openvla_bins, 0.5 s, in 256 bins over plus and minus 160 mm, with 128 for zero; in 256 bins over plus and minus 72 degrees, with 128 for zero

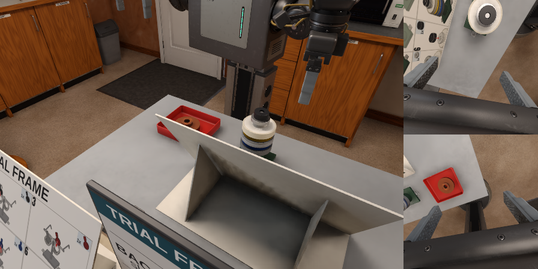R -190 -349 717, -1 78 63, -76 -42 50, 110. L 233 -108 564, -1 78 63, 40 -57 71, 110. Camera 553, 1 -78 -63

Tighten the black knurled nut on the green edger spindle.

done
